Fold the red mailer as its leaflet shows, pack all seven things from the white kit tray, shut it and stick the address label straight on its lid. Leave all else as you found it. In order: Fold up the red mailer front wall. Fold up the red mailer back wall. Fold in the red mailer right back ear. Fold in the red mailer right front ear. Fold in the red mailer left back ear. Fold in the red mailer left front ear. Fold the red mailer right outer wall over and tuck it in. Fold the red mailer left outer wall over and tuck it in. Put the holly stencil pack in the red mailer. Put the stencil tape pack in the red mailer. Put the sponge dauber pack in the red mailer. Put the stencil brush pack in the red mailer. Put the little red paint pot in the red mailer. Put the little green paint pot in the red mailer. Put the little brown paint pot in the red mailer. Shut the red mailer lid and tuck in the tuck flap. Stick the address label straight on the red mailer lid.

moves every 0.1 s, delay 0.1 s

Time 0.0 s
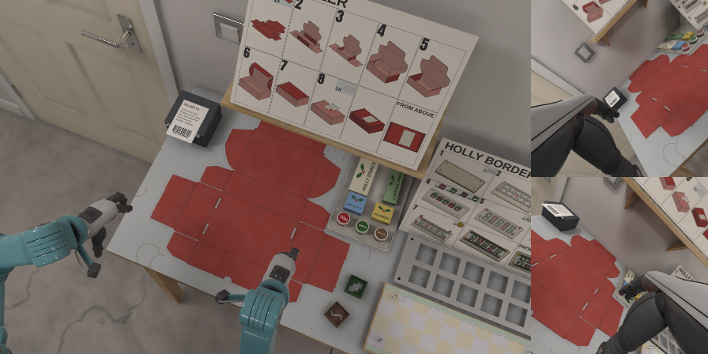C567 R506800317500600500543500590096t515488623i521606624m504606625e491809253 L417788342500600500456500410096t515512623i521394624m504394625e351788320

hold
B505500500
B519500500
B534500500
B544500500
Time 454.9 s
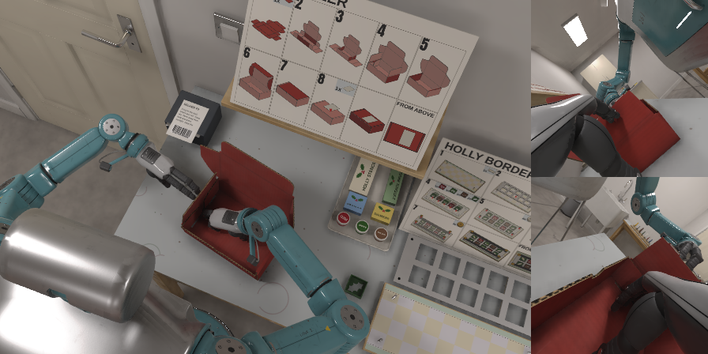C567 R473848361494599510408491538071t516491623i521563626m504590625e539796291 L445828381548582469432558545096t515513623i521396625m504394625e353808367

L483501511502500503500
L477503516502500504500
L474506518502500504500
L475509518503500504500
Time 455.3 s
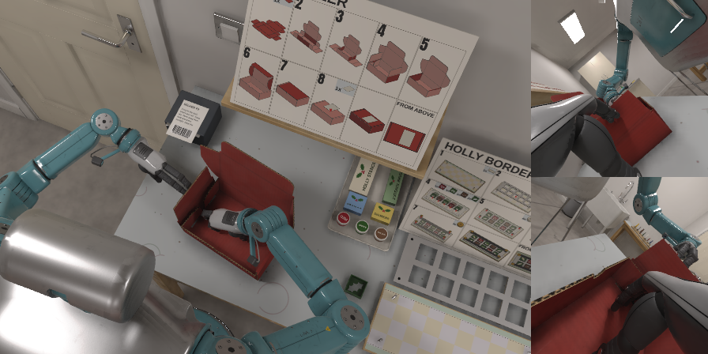C567 R473848361494599510408491537071t516491623i521563626m504590625e539796291 L438829385545584470430554546096t515513623i521396625m504393625e349806368

L477513516502500503500m500501500
L479515515502500503500
L483516513
L486516511501500502500
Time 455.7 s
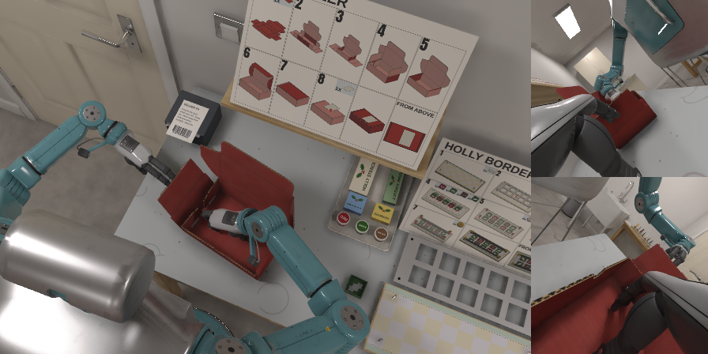C567 R473848361494599510408491537071t516491623i521563626m504590625e539796291 L428834392541587473427549548096t515513623i521396625m504394625e346803368

L491512507501500502500
L496508504
hold
L500501501
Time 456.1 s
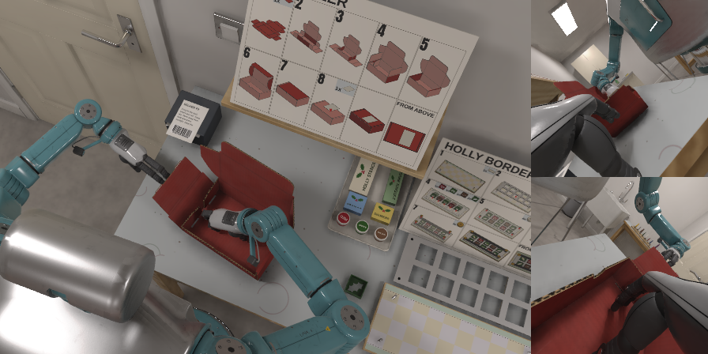C567 R473848361494599510408491537071t516491623i521563626m504590625e539796291 L423839395540588474426547549096t515513623i521396625m504394625e346803368

hold
hold
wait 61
R502499498500501502500t499512502i500529500m500503500
R504493496499503501500t498510502i500533500m500507500
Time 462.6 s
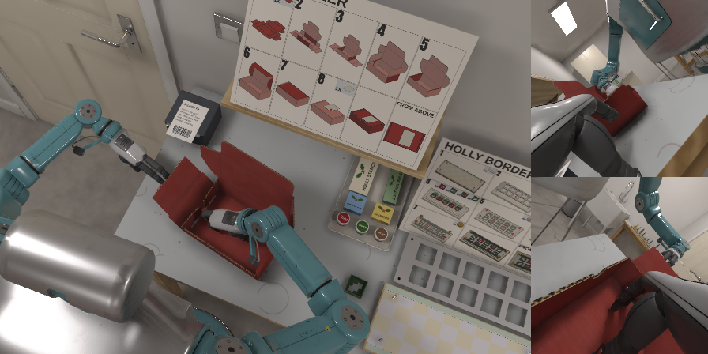C567 R473848361495599510408491537070t516491623i522564626m504590625e539796291 L423839395539588474426547549096t515513623i521396625m504394625e346803368

R512490489499506499500t499508501
R521493480497510496500t499500500
R527500477496512495500t500497499
R526505481496512495500
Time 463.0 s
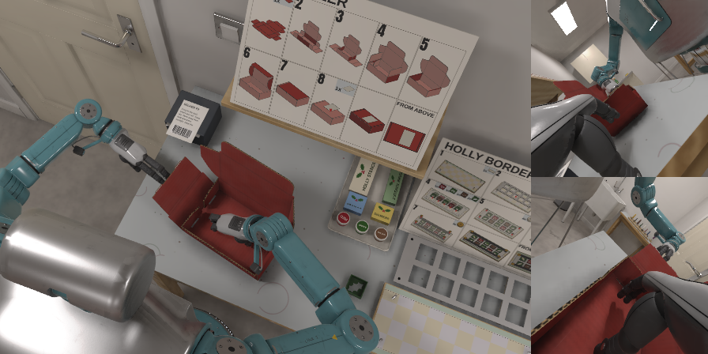C567 R480845355499600507412496548081t515500625i522596626m504596625e543793286 L423839395539588474426547549096t515513623i521396625m504394625e346803368

R518509488 L500501500
R509511494499502499500 L501500499
R503512498 L505496498499500499500
R501510499 L510492495499500498500
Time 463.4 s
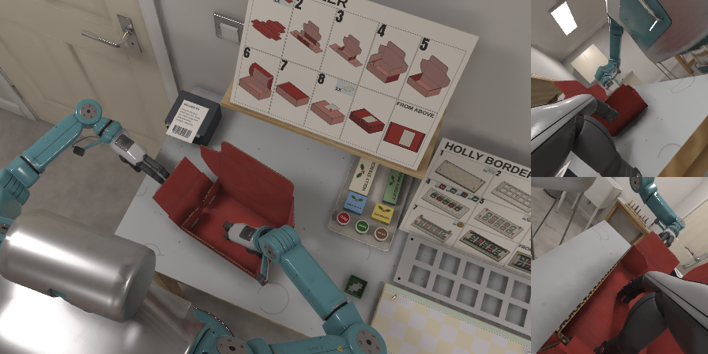C567 R486848350503600504417500555084t515498624i522596626m504596625e546791278 L424839395539588474426547549096t515513623i521396625m504394625e346803368

R501509499499500499500 L516488491498500497500
L521487487498501497500
Ri499501499 L524488485497501496500
L525492484497500496500
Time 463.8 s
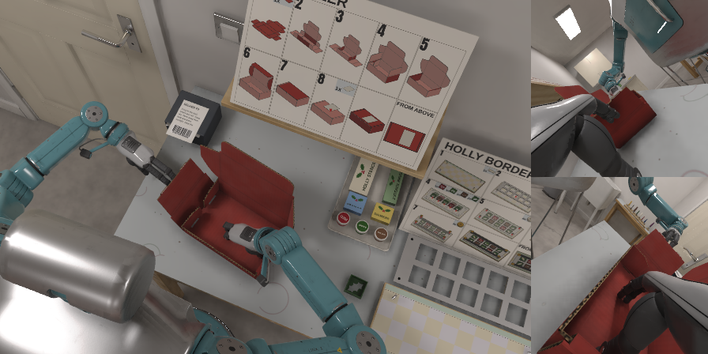C567 R486849350502600505416499555084t515497624i521596626m504596625e546791278 L431834391543586472429551548096t515513623i521396625m504394625e347804368

L524496484498500497500e507506497
R501509499t501500501m499501501 L523498485498500497500
L521500487m500499500
L518502488499500498500
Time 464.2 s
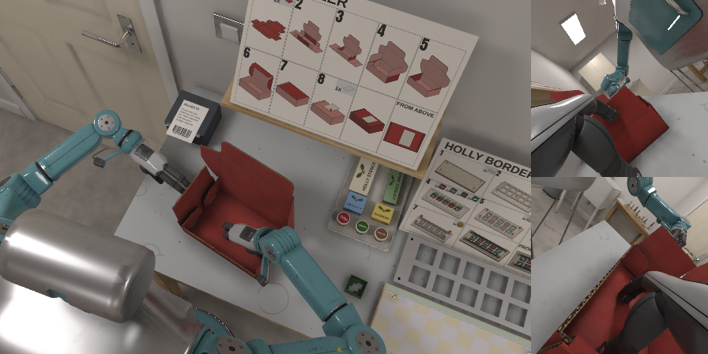C567 R486849350503600505416499555084t515497624i521596625m504596625e546791278 L441832384547583469431556546096t515513623i521396625m504394625e351807367

L515503491
L512503493
Ri501500501 L510502494500500501500
Rm500503502 L509501494501500502500m500498501
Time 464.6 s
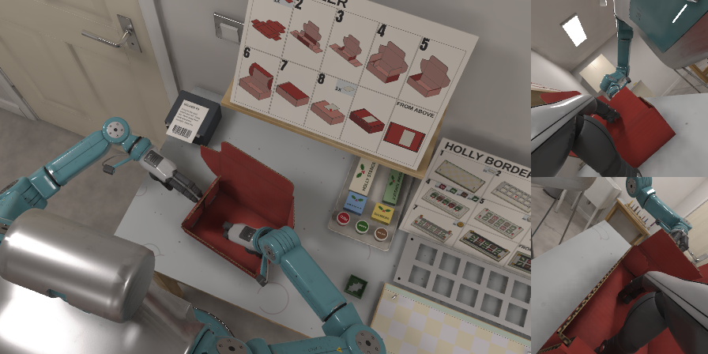C567 R486849350503600505416500555084t515497625i520597625m504595625e546791278 L446832380548582469432557546096t515513623i521396625m504395625e355809366

Rt502501500 L509500495
L509501495502500502500
Rt501502500i500499500m500501500 L509502495502500504500m500495499
Rt500507501i500495500m500498500 L509502495502500504500m500495499
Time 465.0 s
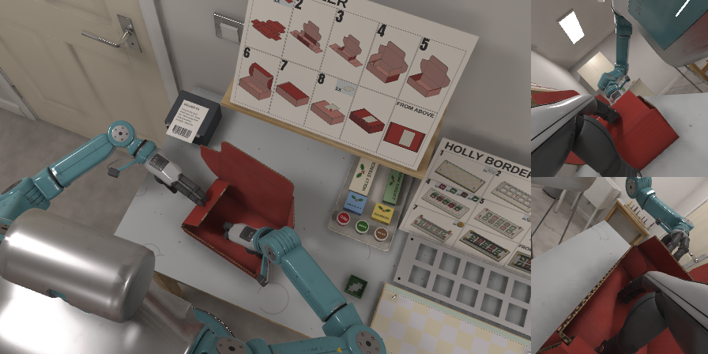C567 R486849350503600506416499555084t515497625i521597626m505595625e546791278 L450833378546584470430555547096t515513623i521396625m504396626e356810366

Rt500511501i500493501m500497500 L506501497
Rt500510502 L503501499501500501500
Rt500507501i500495501m500499501
Rt501504501i500496501
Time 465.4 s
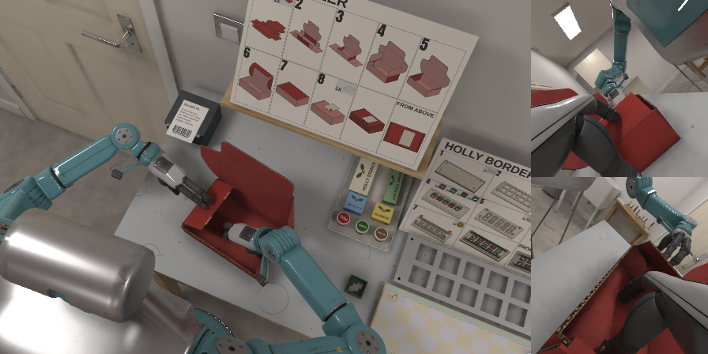C567 R486849350503600505417499555083t515498625i521596626m504595625e546791278 L451833377544585472429552547096t515513623i521396625m504393625e357810366

Rt501506501i500495501
Rt501507501
Rt501508501i500494501m500498501
Rt501510501i500493501
Lm500500499
hold
Rm500498500 Lm499500500
Rt501507500i500494500
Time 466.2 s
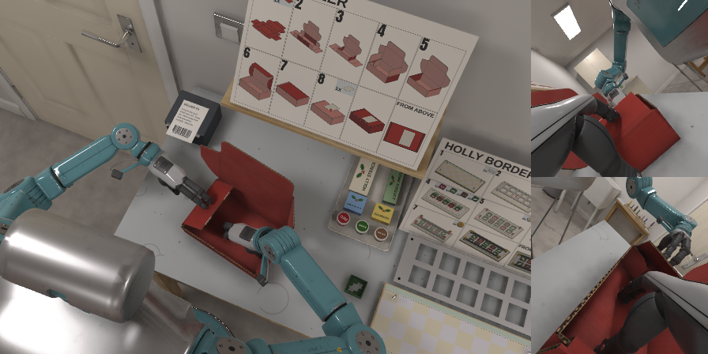C567 R486848350503600505417500555081t515499625i521596626m504595625e546791278 L451833377544585472429552547096t515513623i521396625m504392624e357810366

Ri500495500 Lm499501501
Rt501505500i500496500m500499500 Lm500501501
Rt500504501i500497501
Rt500503501i500498501m500500501
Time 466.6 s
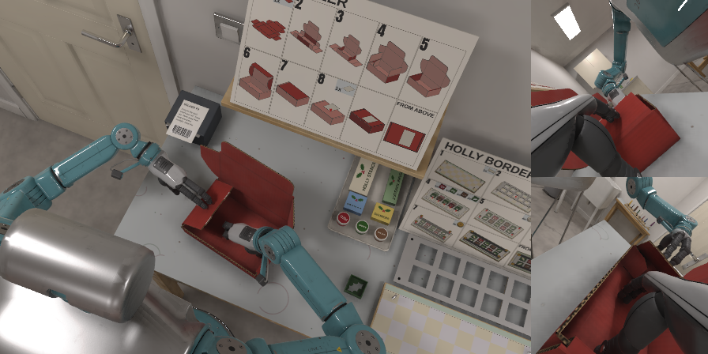C567 R486849350503600505416500555081t515499624i521596625m504595625e546791278 L451833377544585472429552547096t515513623i521396625m504392625e357810366

Lm500502500
Rt501501500
Ri500499500
hold
hold
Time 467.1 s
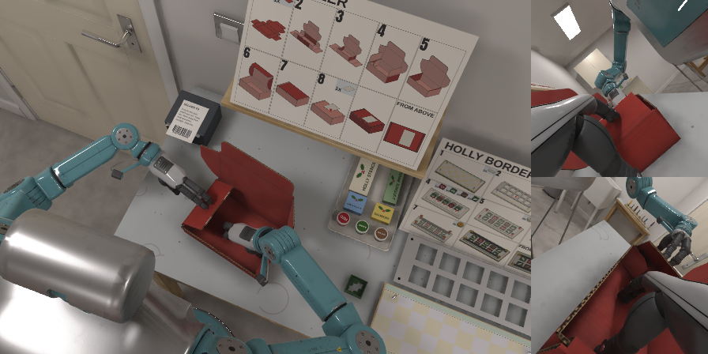C567 R486849350503600505416499555081t515499625i521596626m504595625e546791278 L451833377544585472429552547096t515513623i521396625m504393625e357810366

Rt501500500m500501500
Lm500502501
hold
Lm500503501
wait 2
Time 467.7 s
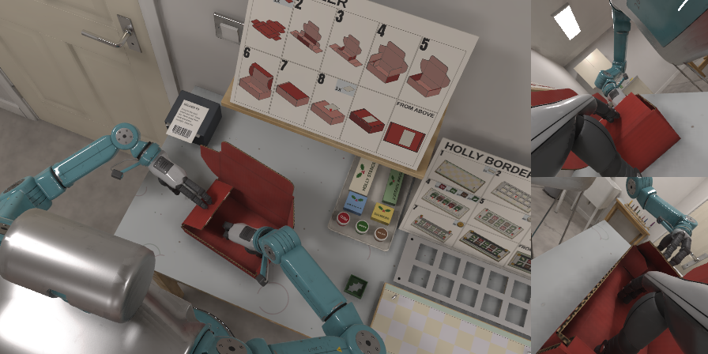C567 R486849350503600505416500555082t515499625i521596625m504595625e546791278 L451833377544585472429552547096t515513623i521396625m504393625e357810366

hold
Rt500499500
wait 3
Lm499503501
hold
Lm500504500
hold
Lm500503500
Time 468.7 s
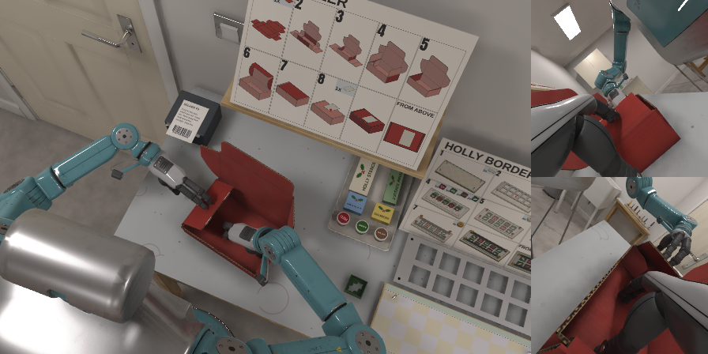C567 R486849350503600505417500555082t515499625i521596625m504595625e546791278 L451833377544585471429552547096t515513623i521396625m504394625e357810366

hold
hold
Lm500501501
hold
hold
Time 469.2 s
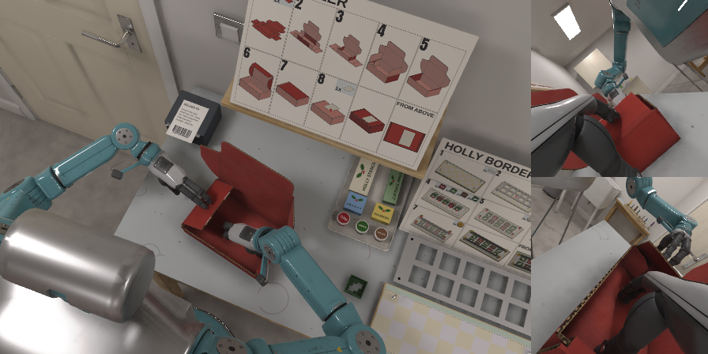C567 R486849350503600505417500555082t515499625i521596625m504595625e546791278 L451833377544585472429552547096t515513623i521396625m504395625e357810366

hold
Lm500501500
hold
Lm500500501
Lm500500501
hold
Lm500500499
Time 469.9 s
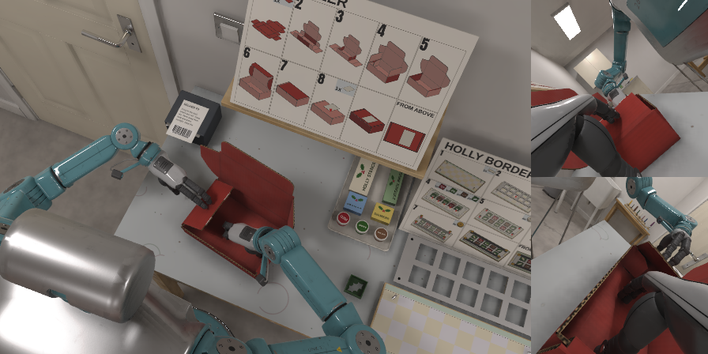C567 R486849350503600505417500555082t515499625i521596625m504595625e546791278 L451833377544585472429552547096t515513623i521396625m504395626e357810366

Lm500499499
hold
hold
hold
hold
hold
Lm500499500
hold
hold
Lm500498500
hold
hold
hold
hold
hold
hold
hold
Lm501499500
hold
hold
Lm500499500
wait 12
Lm499500500
hold
hold
hold
hold
hold
hold
Lm500500501
hold
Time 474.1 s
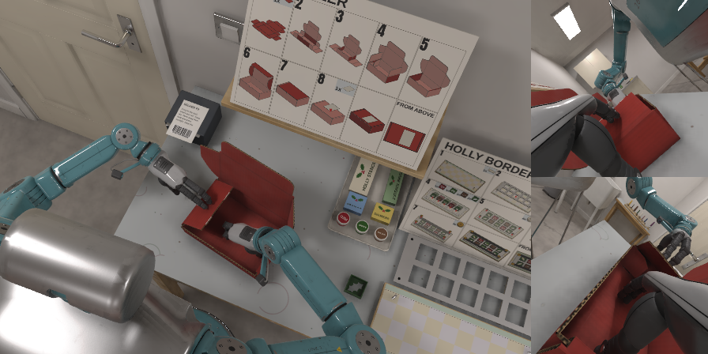C567 R486849350503600505417500555082t515499625i521596625m504595625e546791278 L451833377544585472429552547096t515513623i521396625m504393625e357810366

hold
Lm500500499
Lm500500499
hold
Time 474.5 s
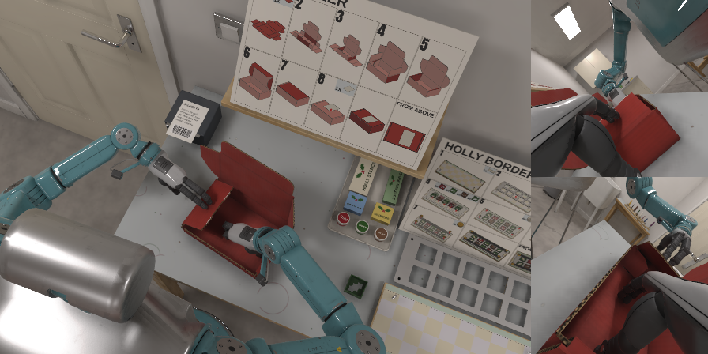C567 R486849350503600505417500555082t515499625i521596625m504595625e546791278 L451833377544585472429552547096t515513623i521396625m504394626e357810366

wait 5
Lm500500501
hold
hold
hold
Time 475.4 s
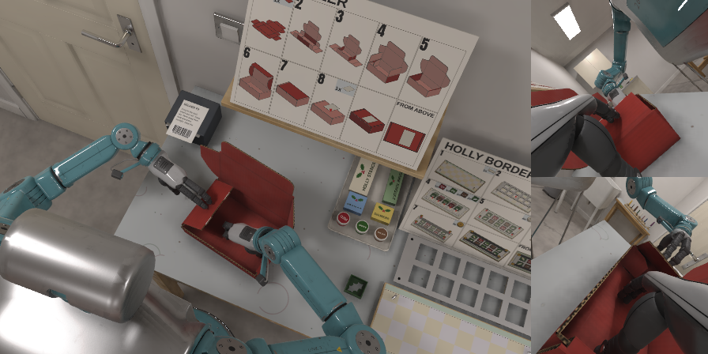C567 R486849350503600505417500555082t515499625i521596625m504595625e546791278 L451833377544585472429552547096t515513623i521396625m504393625e357810366

L504499499501500502500t500490502i500504501m500504500
L507497497502500504500t500484502i500510501m500510500
L511497495503500506500t500483501i500511500m500511499
L512499493504500506500t500488500m500511500
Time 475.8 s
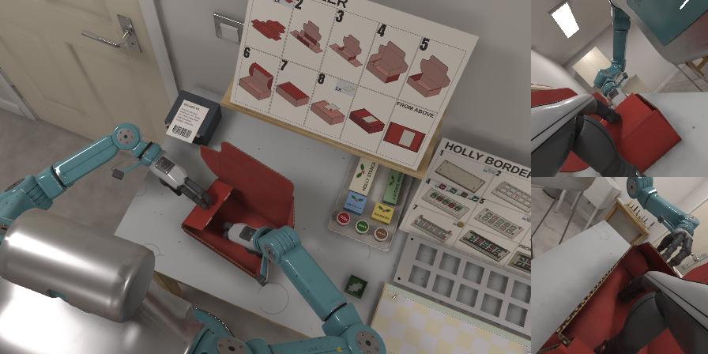C567 R486849350503600505417500555082t515499625i521596625m504595625e546791278 L452832376542587473428550548090t515505624i521401626m504398625e358809367

L513500493505500506500t500496500i500508499m500512500
L512502493504500506500t500497500i501500500m500507501
L511504494504500506500t500486499i500507500m500502500
L508507495504500506500t501472497i500514500m500504500
